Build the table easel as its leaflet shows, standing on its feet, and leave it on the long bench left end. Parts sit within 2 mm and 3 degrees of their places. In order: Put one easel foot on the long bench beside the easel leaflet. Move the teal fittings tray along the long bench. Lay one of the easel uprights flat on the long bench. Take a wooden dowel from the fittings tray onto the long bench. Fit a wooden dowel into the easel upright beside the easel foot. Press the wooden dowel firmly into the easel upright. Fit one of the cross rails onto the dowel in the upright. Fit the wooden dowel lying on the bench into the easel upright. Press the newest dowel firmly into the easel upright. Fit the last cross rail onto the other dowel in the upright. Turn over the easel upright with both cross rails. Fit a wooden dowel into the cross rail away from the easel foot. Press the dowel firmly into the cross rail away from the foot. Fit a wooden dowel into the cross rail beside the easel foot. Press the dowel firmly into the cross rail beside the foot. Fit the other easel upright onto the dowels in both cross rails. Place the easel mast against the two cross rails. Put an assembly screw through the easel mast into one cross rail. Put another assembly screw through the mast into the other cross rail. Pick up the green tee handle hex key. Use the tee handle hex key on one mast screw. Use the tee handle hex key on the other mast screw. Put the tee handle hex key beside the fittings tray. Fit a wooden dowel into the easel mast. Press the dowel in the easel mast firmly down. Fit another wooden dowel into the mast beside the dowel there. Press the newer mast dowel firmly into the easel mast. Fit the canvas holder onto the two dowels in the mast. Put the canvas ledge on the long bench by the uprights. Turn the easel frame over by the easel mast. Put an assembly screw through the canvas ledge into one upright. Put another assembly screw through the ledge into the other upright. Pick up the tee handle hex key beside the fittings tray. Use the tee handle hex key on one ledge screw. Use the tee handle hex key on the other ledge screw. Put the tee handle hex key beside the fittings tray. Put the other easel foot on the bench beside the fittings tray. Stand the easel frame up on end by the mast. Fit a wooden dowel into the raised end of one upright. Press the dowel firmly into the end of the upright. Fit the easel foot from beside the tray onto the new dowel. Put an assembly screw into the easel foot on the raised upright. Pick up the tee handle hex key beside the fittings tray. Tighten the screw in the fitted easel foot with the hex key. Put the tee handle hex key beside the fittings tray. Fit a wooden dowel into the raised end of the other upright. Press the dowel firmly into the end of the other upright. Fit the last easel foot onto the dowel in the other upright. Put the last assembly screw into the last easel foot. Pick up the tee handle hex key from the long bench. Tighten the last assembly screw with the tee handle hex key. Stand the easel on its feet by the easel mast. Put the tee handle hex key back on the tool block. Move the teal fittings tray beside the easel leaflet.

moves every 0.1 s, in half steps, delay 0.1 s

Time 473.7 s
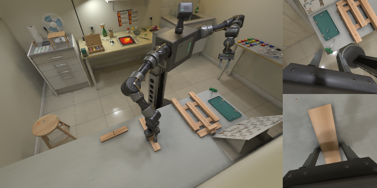C546 R515741360500600501409500460072e481631392 L683672490498591458405511529046e718601569

R500500500500500500460 L500500500500500500505
R500500500500500500460
R500500500500500500490
R500498500500500500490 L498498498500498500500
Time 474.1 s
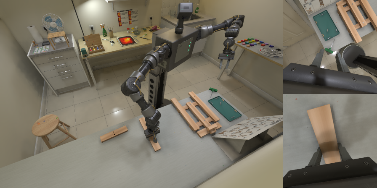C546 R515741360500600501409500460050e481631392 L683672490498591458405511529040e718601569

R500484500500500500490 L488494486499494508500
R504468501 L477488468495488517500
R523452510499498496500 L458478438488476532500
R549442521499496492500 L442470413484464544500
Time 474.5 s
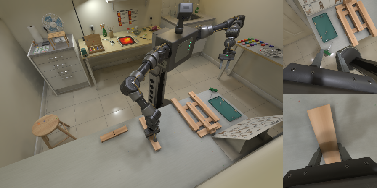C546 R516736360501600500409501459050e479629393 L679670483492588454402501520040e718601566

R579440536500492486500 L434462393482458554500e502506441
R601442547501490482500 L429460384480456557500e503514438
R611444550502488480500 L429460384479456559500e501522435
R613442553502488478500e516484491 L430462390480456557500e500530431
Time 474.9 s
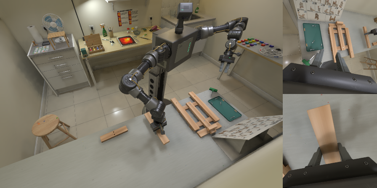C546 R531726368510599500411509455050e477627394 L667664464478578441405470496040e718602556

R616442553502488478500e521482485 L440464404481462549500e497528435
R616444555502488478500 L452472426485470538500e496524444
R614444553502488480500 L473482457490482523500e497514469
R613440553500488478500 L489492482496492511500
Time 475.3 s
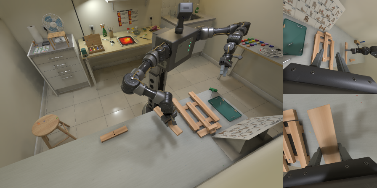C546 R557714379526596502418523447050e483624390 L656657446472562427422441479040e718607542

R613438553500488478500
R610440554500488478500
R613442553502488480500
R615442551502488480500e564482473
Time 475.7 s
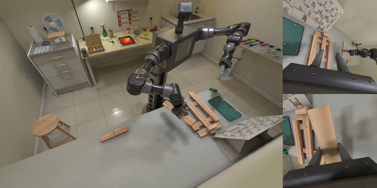C546 R576703388539592504426533441050e489622387 L655657446472561426423439479040e718607541

R615442549502488480500e568478473
R613442551500490478500e571480478
R614440553500490478500e577482479
R616442553500488478500e585484481
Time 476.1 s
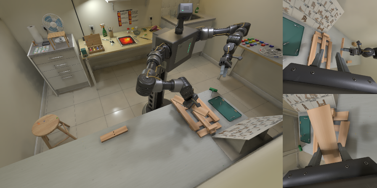C546 R599692398551586507436543436050e503618382 L656657445472561426423439479040e718607542

R617444551500488480500e586488483
R615442549500488478500e583490488
R613442551502488478500e586488495
R612438555502488478500e586486497 L500496500
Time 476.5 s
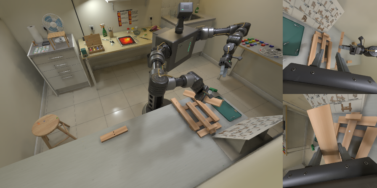C546 R622681408562578512448551431050e520616379 L656657445472562426423439479040e718607541

R612438557500488480500e589486500
R612438557500490480500e594486507
R610442554500490480500e590490510
R603446551500490480500e581494512
